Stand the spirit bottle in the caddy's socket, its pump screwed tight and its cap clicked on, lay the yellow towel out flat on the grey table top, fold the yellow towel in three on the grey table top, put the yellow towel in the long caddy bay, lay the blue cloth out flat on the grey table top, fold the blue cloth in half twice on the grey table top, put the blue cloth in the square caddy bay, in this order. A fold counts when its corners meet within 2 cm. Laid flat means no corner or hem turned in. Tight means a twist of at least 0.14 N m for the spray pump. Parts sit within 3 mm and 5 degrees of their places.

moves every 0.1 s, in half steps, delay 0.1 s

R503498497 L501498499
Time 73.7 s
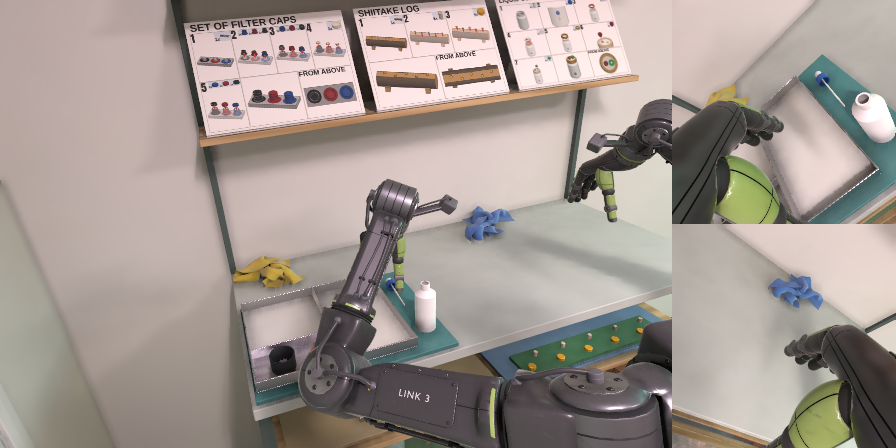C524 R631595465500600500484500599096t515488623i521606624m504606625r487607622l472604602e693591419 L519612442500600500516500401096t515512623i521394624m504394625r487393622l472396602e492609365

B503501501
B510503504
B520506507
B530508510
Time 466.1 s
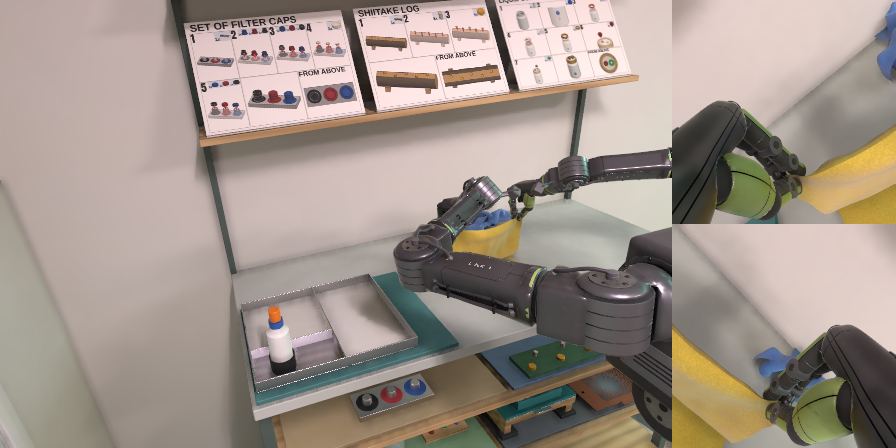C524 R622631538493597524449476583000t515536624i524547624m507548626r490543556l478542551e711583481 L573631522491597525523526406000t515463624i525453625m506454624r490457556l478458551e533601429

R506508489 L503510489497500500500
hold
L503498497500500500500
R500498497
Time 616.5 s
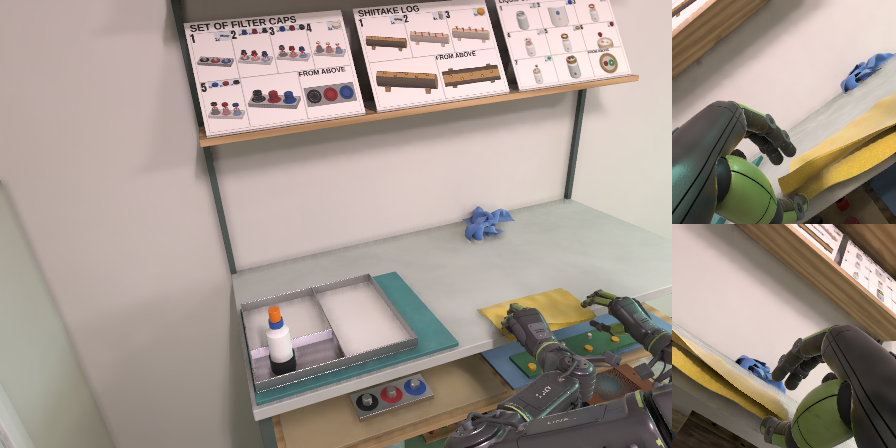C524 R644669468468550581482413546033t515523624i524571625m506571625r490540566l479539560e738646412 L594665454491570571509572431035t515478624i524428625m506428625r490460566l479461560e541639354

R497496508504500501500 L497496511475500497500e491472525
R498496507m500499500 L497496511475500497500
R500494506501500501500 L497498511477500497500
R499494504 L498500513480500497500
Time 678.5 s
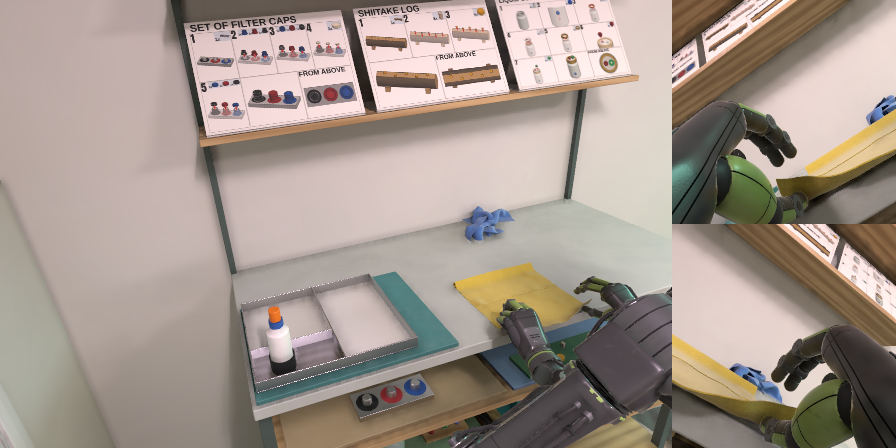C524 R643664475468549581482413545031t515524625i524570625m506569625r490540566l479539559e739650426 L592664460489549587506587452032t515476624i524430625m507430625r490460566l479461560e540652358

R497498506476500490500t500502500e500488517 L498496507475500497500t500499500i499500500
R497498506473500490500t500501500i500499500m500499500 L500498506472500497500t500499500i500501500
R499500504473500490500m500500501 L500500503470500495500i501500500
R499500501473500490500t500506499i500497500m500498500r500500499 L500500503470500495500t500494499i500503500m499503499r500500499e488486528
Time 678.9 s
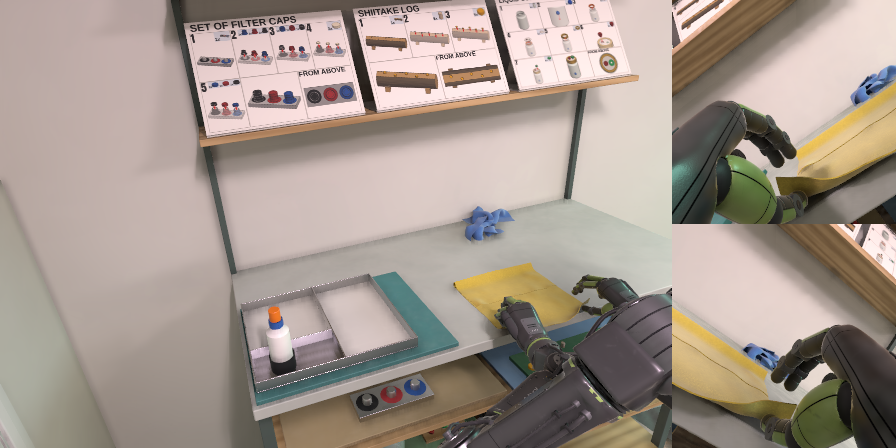C524 R643664477472563572477423559029t515525625i524569625m506569625r490540566l479539559e739647429 L592664461490563577508577437030t515475624i523431625m507431625r490460566l479461560e538650361

R499502501472500488500t500505500i500495500m500496500r500501500 L499502501470500498500t500495500i500504500m500505500r499500500
R500504500475500491500t500505500i500495500m500494500r500501500 L500504500473500498500t500496500i500505500m500505500
R500504497482500493500t500503500i500494500m500495500r500500501 L501504499480500497500t500497500i500505500m500504500
R503504494489500494500t500504500i500494500m500495500 L502504493487500498500t500497500i500505500m500505500
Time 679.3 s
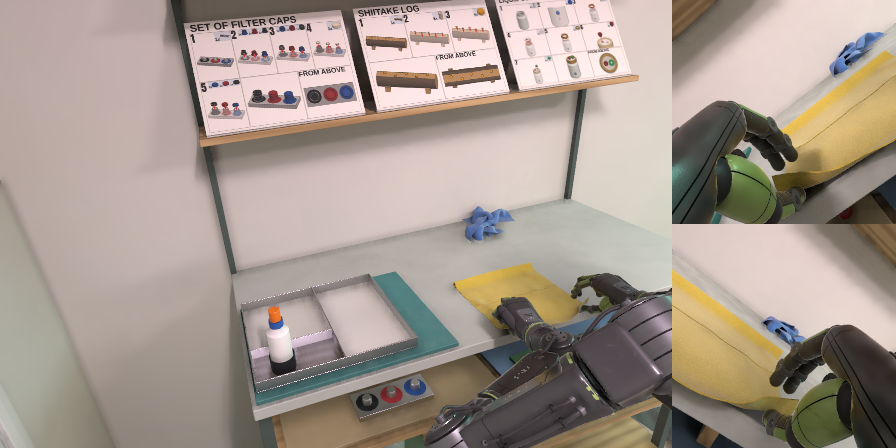C524 R643666477477578558471438573020t515530624i524564626m506565625r490541566l479539559e738646433 L592665461492578562510562422021t515471624i524435625m506435625r490460566l479461560e536648366

R503502492t500504500m500495500 L502504490t500497500i500505500m500505500r501500500
R504500493497500500500t500503500m500496500 Lt500497500i500504500m500504500
Rt500506498i499495498m500496498r500500499l500500499 Li500501500m500501500
Rt501514495i499491497m499493497r500500497l500500498 Lt500493498i499504499m500504499r500500499l500500499
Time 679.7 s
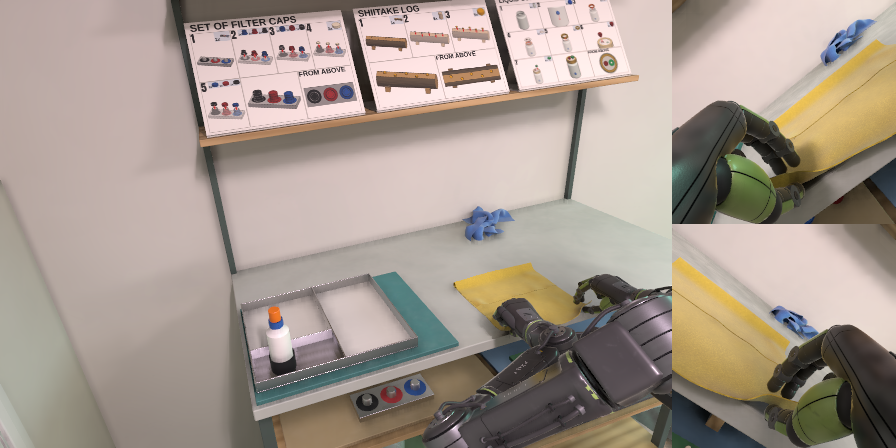C524 R643667475479582553470443576009t515535624i524558626m506559625r490540567l479539559e738645433 L592667460492582557510558419012t515467624i524441625m506441625r490460566l479461560e536647367

Rt501516494i499491497m499492496l501500497 Lt500498500i500501500m500501500r499500500l501500500
Rt500497501i500503501m500501501r500500501l500500501 Lt500494499i499504499m500503499r500500499l500500499
Rt500502500i499500500m500500501r500500499l500501500 L500500497t500499501i500501500m500501500r500500501l500500501
Rt501512496i499494498m500496498r500501498l500501499 Lt500498501i500504501m500504501
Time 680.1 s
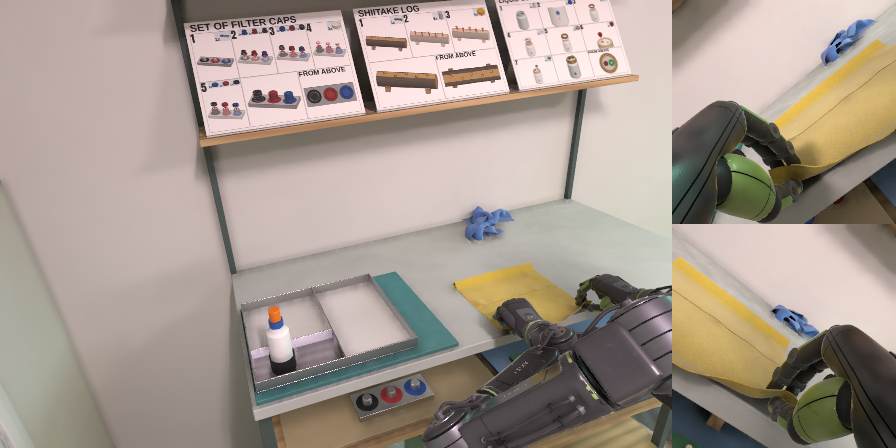C524 R643667475479582553470443576000t516541622i523554624m506554623r490540564l479539557e738645433 L592667460492582557510558419005t515463624i523443625m506443625r490460566l479461559e536647367

Rt503523489i498488495m499489494r500500497 Lt500498501i501503501
Rt503525487i497486494m499487493r500500497l501501498 Lt500496500i500505500m500505500
Rt503525487r500500497l501501498 Lt500495500i500507499m500506500
Rm501490495l500500498 Lt500494500m500506500
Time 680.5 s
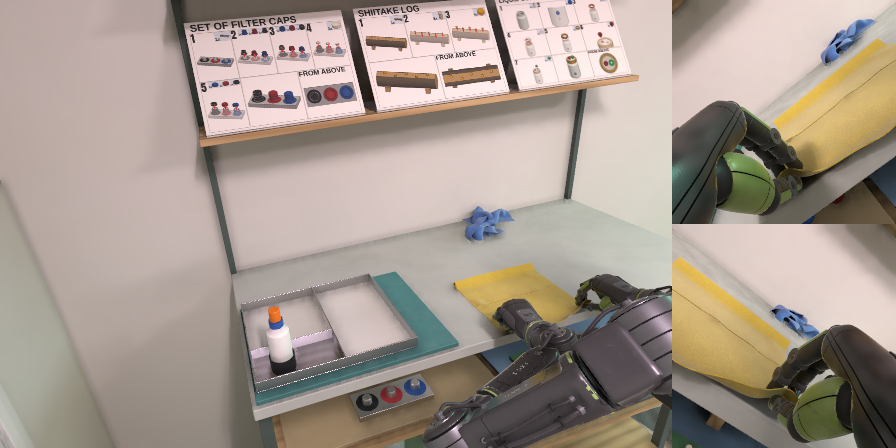C524 R643667475479582553470443576000t516544622i523554624m504552622r490540562l479540556e738645433 L592667460492582557510558419000t515460625i524447626m506447626r490460566l479461560e536647367

Ri498485494r500500497l500500498 Lm500506499
Rl500500498 Lt500488496i498506498m499507496r500500499l500500499
Rt502525487m498489495r500501497l500501498 Lt502475490i496512495m498513492r500500497l500500497
Rt502526486i497484493l500501498 Lt504464482i494518492m497518488l501500497
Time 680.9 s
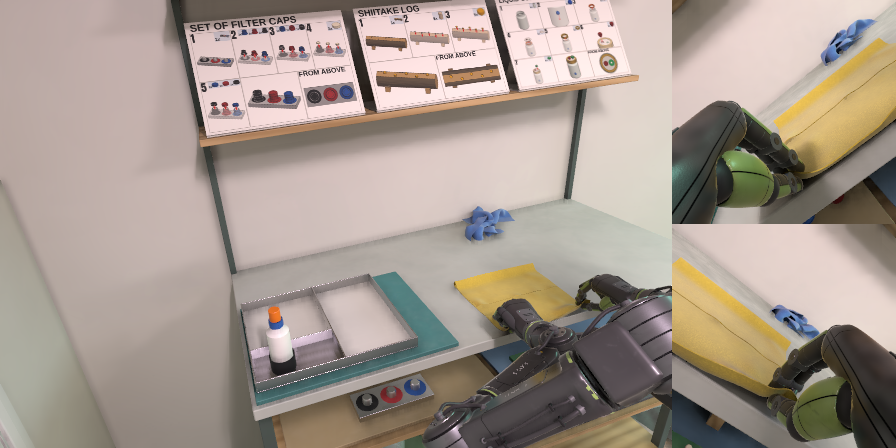C524 R643667475479582553470443576000t518543622i523554625m508551623r490541559l479540553e738645433 L592667460492582557510558419000t515461626i525449626m507449627r490460566l479461560e536647367

Lt504461480i493519491m497519488r500500497
Rm501491495r499501499l500501499 Lr500500497l501499497
Lr500500497
Rt502525487i494487494r500501499 Lr500500497l500500498
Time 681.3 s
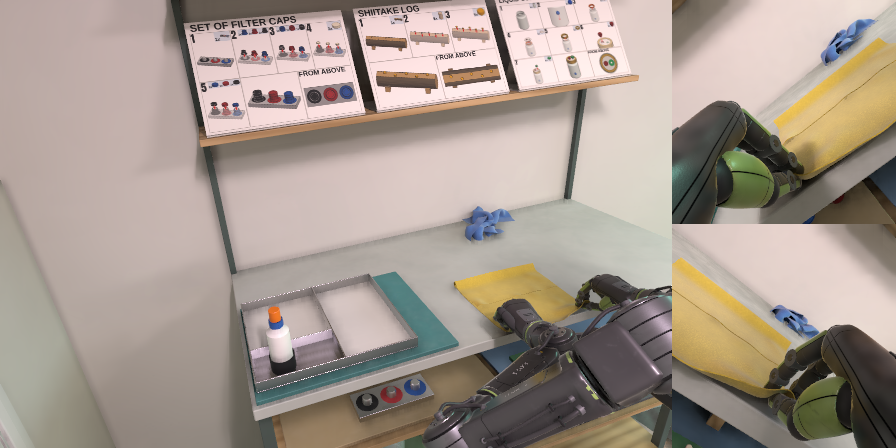C524 R643667475479582553470443576000t517545622i526551624m503548622r490542557l478542552e738645433 L592667460492582557510558419000t516457625i524451625m506454624r490460562l479460556e536647367

Rr500501499 Lr500500497l500500498
Ll500500498
Ri496485493 Lr500499498l500499498
Rm502491495 Lr500499498l500499498
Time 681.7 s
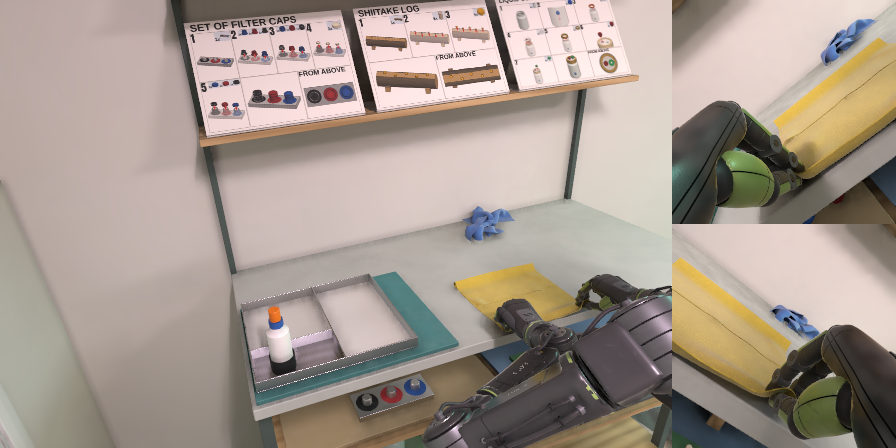C524 R643667475479582553470443576000t517546622i523553625m503549622r490543556l478542551e738645433 L592667460492582557510558419000t517457625i525451625m506455624r490460559l479460553e536647367

hold
Lr499499499l500499499
hold
Lr499498499
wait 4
R499490501e498492510 L500488503499500499500
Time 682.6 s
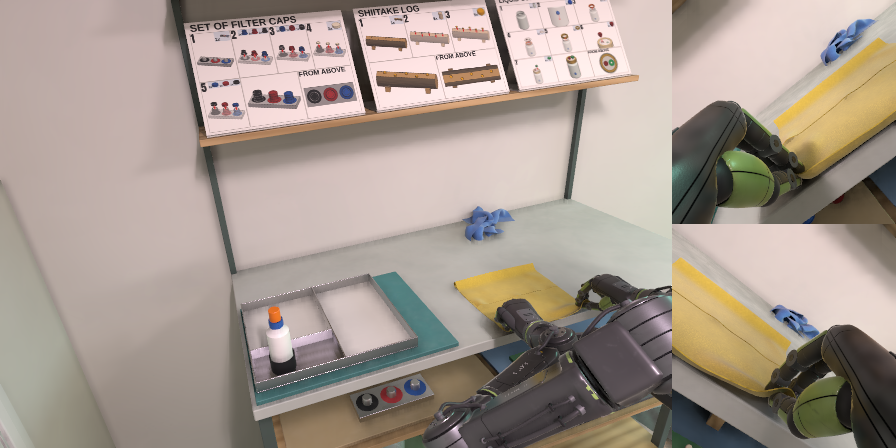C524 R643667475479582553470443576000t517546622i524553625m504549622r490543556l478542551e738645433 L592667460492582557510558419000t517457625i525451625m506455624r490458556l478458551e536647367

R498478507499500499500 L498476507496500499500
R497466511496500499500 L498466513494500500500
R496460515494500497500 L498462516494500500500
R493456521492500497500 L495456521493500498500
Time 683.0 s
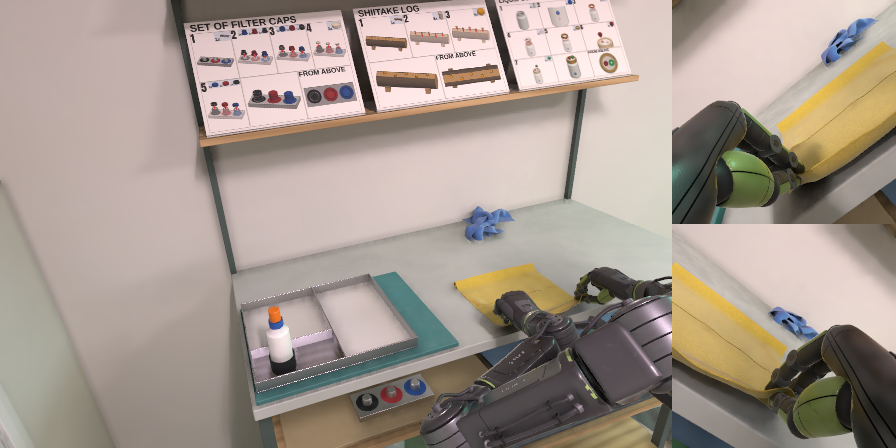C524 R643662477480583551470445578000t517546622i524553625m504549622r490543556l478542551e737643436 L592662462492584554511555417000t517457625i525451625m506455624r490458556l478458551e535646370

R491452525489500497500 L494454528489500497500e494474548
R490454532486500494500 L491454534486500497500
R488458537486500494500 L487458538484500498500
R488464539485500493500 L485464539483500500500
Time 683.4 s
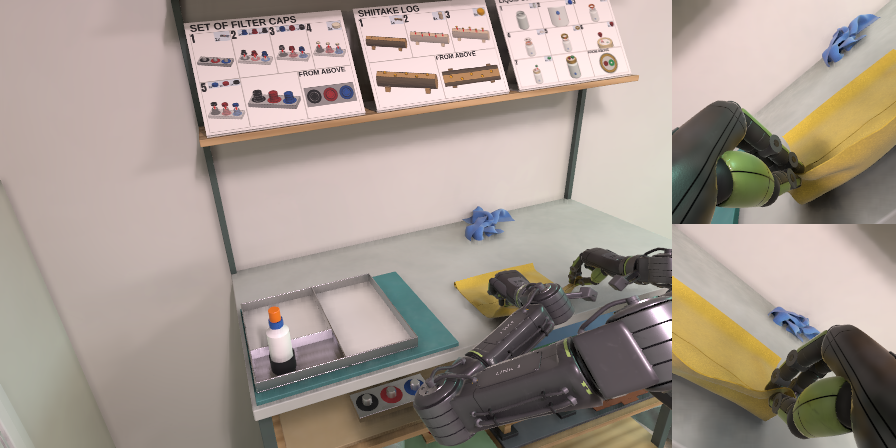C524 R641653484483588544468453582000t517546622i524553625m504549622r490543556l478542551e733638443 L590653468494588547512547412000t517457625i525451625m506455624r490458556l478458551e534641379

R488468542485500493500 L487470541482500498500
R485474545483500494500m501490495e473466535 L487474546483500497500
R484478546482500493500 L485480551480500497500
R485488548482500493500 L484486552480500497500
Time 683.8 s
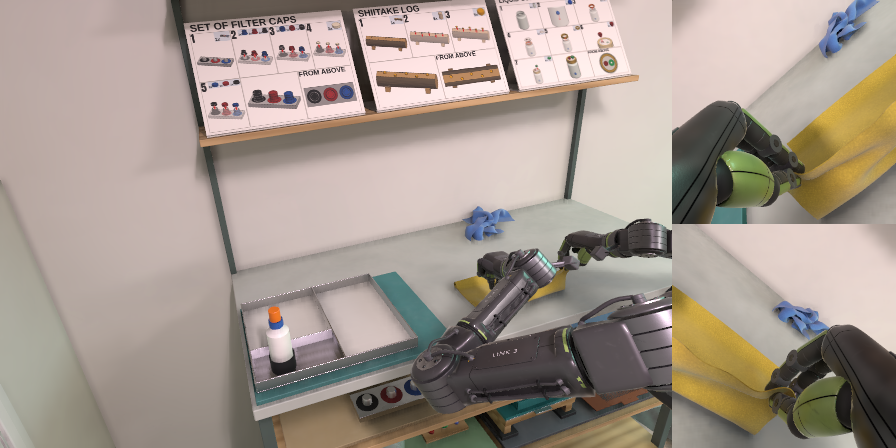C524 R638647493487594532466466587000t517546622i524553625m504549622r490543556l478542551e727632450 L587648478495594534512535407000t517457625i525451625m506455624r490458556l478458551e535635390

R486496549482500493500 L485494554480500497500
R486504549480500494500 L486502552479500498500
R488508548479500493500 L488510551479500498500
R488518545480500491500 L489518547480500497500
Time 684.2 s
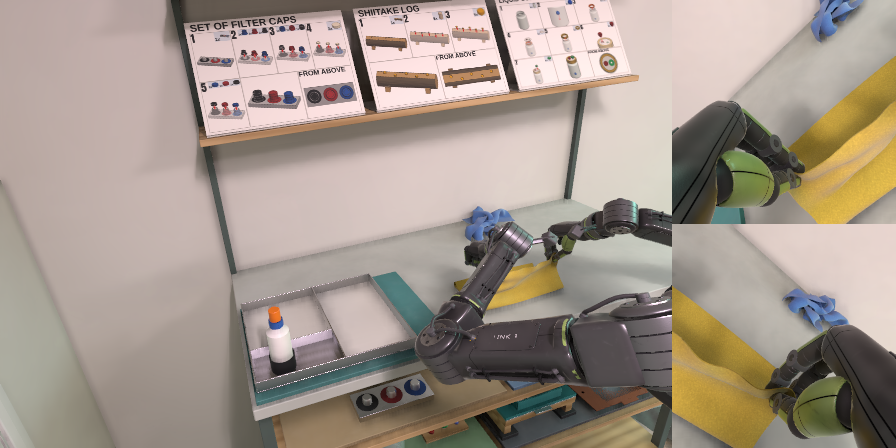C524 R634648503493598517464481591000t517546622i524553625m503549622r490543556l478542551e720627456 L583648489497598518512518403000t517456625i525451625m506454624r490458556l478458551e539630400

R487524541482500493500 L489524544480500497500
R488530534482500493500 L489528538480500497500t503465481
R491528528483500494500 L491528528482500498500e521484530
R494524523487500496500 L494526520487500498500
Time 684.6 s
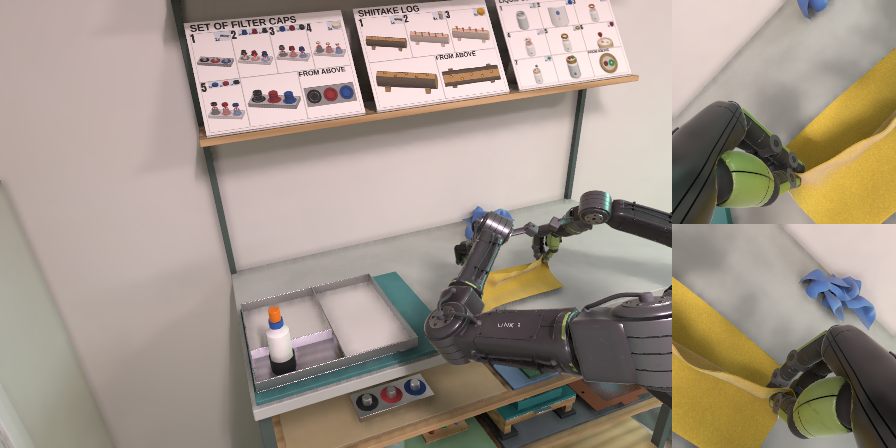C524 R632654512499600502463498593000t517546622i524553625m504548622r490543556l478542551e712625459 L581654498500600503513503401000t517456625i525451625m506454624r490458556l478458551e545627408

R496518515492500497500 L496518513492498500500
R499510504 L499510504494500500500
hold
hold
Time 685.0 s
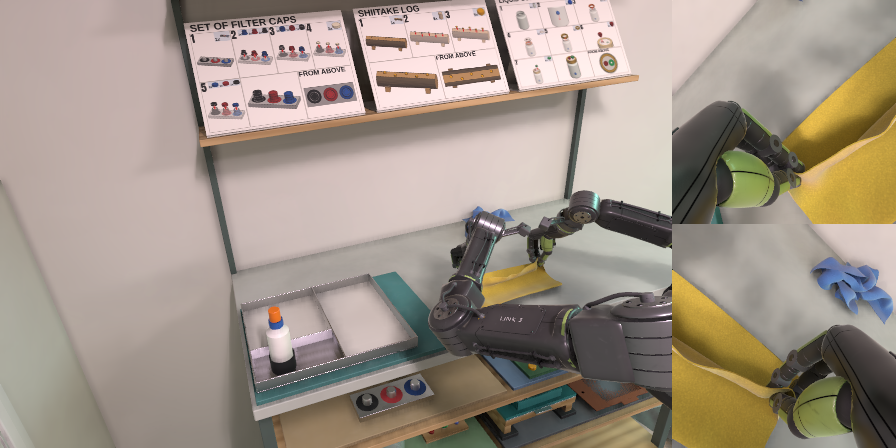C524 R631658514501600496463504593000t517546622i524553625m504548622r490543556l478542551e707625460 L580658500500600496513496401000t517456625i525451625m506454624r490458556l478458551e547626412

hold
hold
R500498500
hold
hold
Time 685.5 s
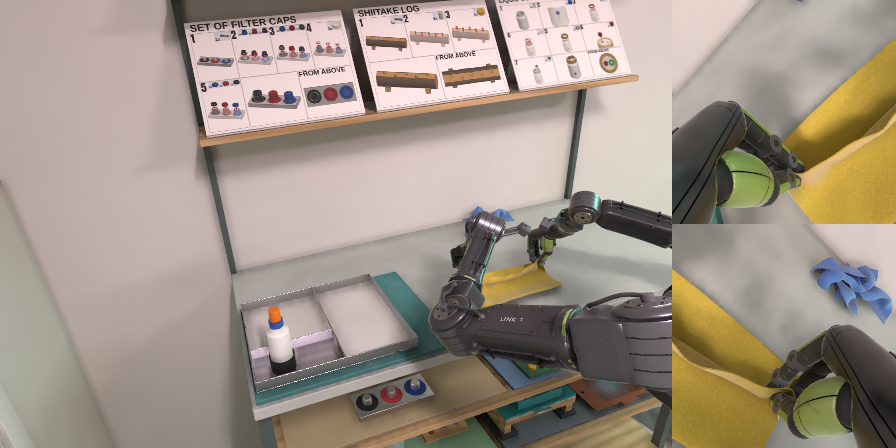C524 R631658514501600497463503593000t517546622i524553625m504548622r490543556l478542551e708625460 L580658500500600496513496401000t517456625i525451625m506454624r490458556l478458551e547626412

hold
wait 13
R500498500 L500498503
R500498503 L498498507
R500496503 L497498508
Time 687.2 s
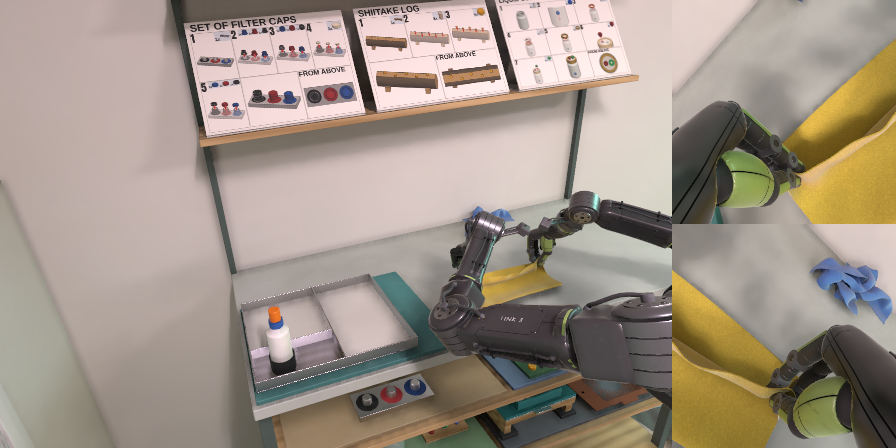C524 R631658515501600497463503593000t517546622i524553625m504548622r490543556l478542551e707625460 L580658501500600496513496401000t517456625i525451625m506454624r490458556l478458551e547626412

R501496501 L497498508
R501498501 L497496508
R501498501 L498496507
L499496504
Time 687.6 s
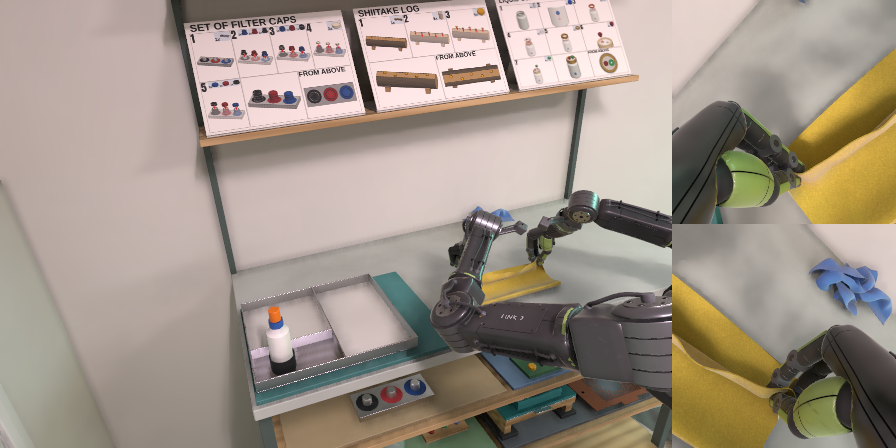C524 R631658516501600497463503593000t517546622i524553625m504548622r490543556l478542551e707625460 L579658503500600496513496401000t517456625i525451625m506454624r490458556l478458551e548625413

hold
hold
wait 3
L501498496
hold
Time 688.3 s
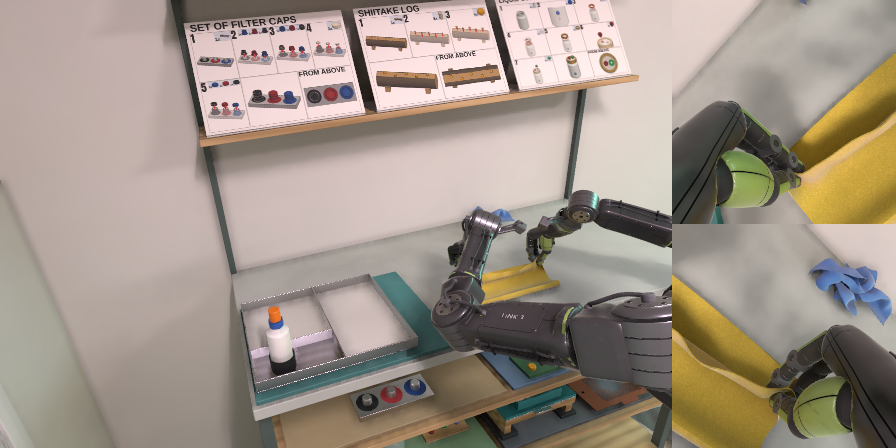C524 R631658516501600497463503593000t517546622i524553625m504548622r490543556l478542551e707625460 L579658504500600496513496401000t517456625i525451625m506454624r490458556l478458551e549625414

hold
L500498497
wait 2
R500502500499500499500 L500502500
R499508504497500497500 L499506501497500500500
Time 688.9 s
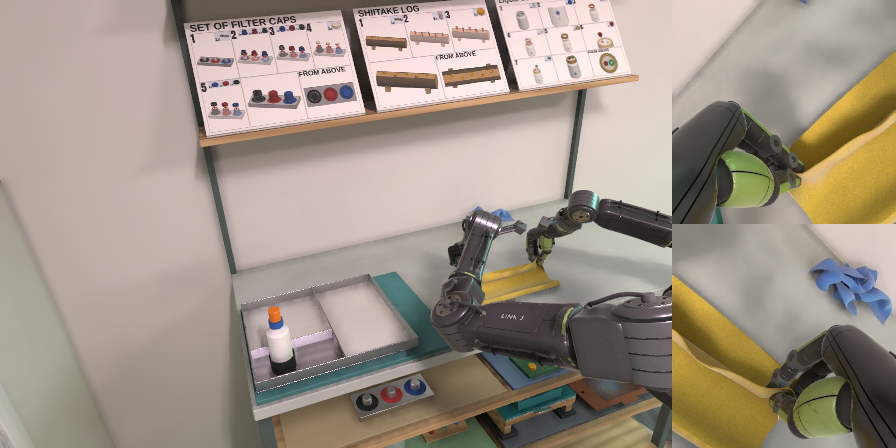C524 R631658516501600497463503593000t517546622i524553625m504548622r490543556l478542551e707625460 L579658504500600496513496401000t517456625i525451625m506454624r490458556l478458551e549625414

R497512508496500499500 L499512504494500500500
R497512511496500499500 L497514508494500500500
R497514511496500499500 L498516510494500500500
R497514511494500497500 L497516508494500500500
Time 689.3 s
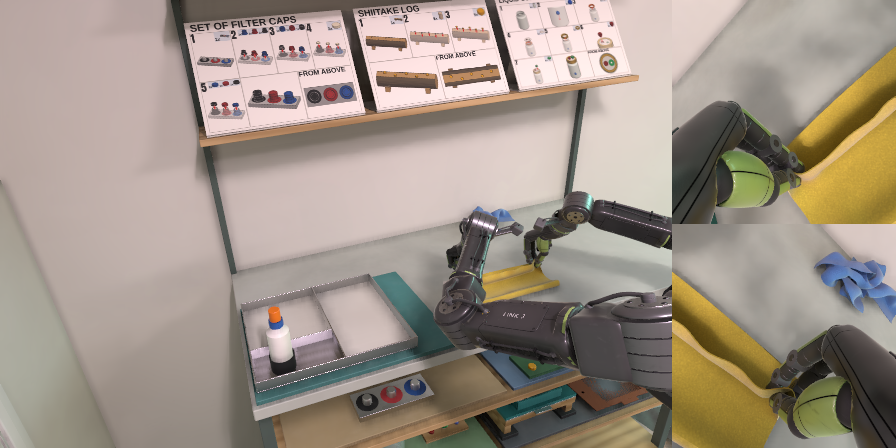C524 R630661518503600493463507593000t517546622i524553625m504548622r490543556l478542551e705624460 L579661505501600493513493401000t517456625i525451625m506454624r490458556l478458551e550625415

R496514513494500497500 L497516508494500500500
R494512514494500497500 L498514510493500498500
R496510510494500497500 L498510507
R496508507496500499500 L499506504497498500500
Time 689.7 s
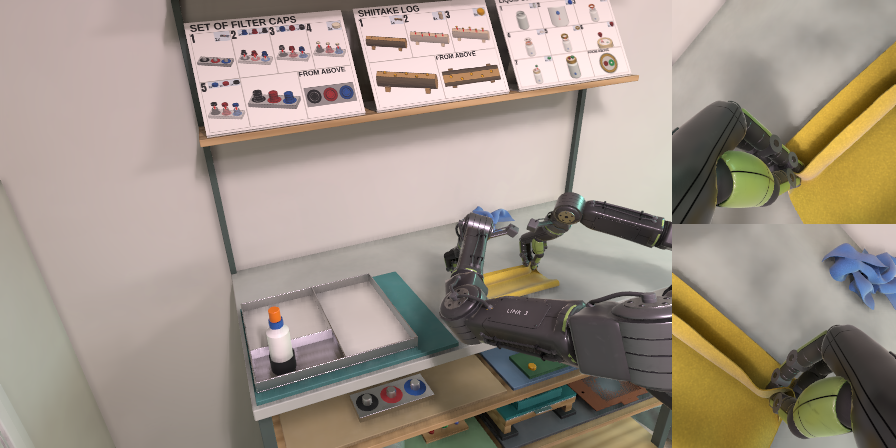C524 R629664521505599489463512592000t517546622i524553625m504548622r490543556l478542551e700624461 L578665507501599487513487402000t517456625i525451625m506454624r490458556l478458551e554624417

L499504501
hold
hold
hold
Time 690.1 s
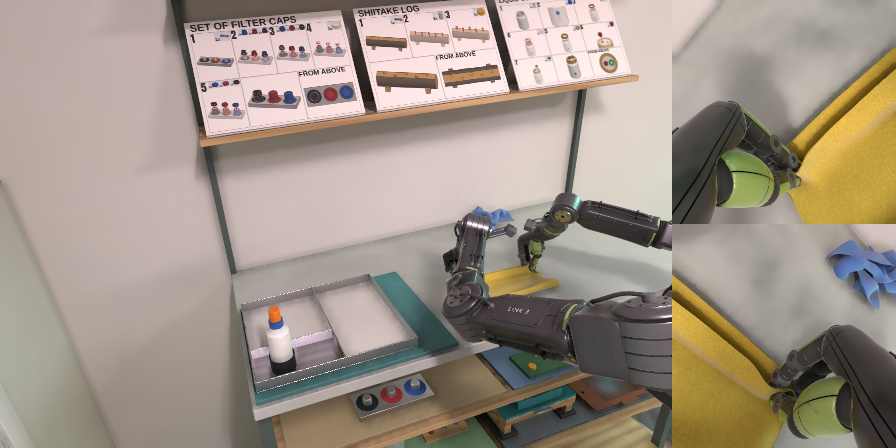C524 R629665522505599487463514592000t517546622i524553625m504548622r490543556l478542551e698623461 L578666508501599487513487402000t517456625i525451625m506454624r490458556l478458551e555624418

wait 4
R501496499t502521489i496487494m502493495r500500501 L500496500t503470484i494515493m498511492r500500501l500500501
R500494500t500507497i498495498m502500499r500499502l501498503 L500494500t501484493i497507497m499503497r500501504
R500490503t498487502i500509500m502514502r500498506l501498506 L500490503t498511500i499491500m500484501r501503505l501502504
R499484504i500506500m500510502r500498509l501498507 L499486504t498505500i499493501m500492501r500501505l501503507
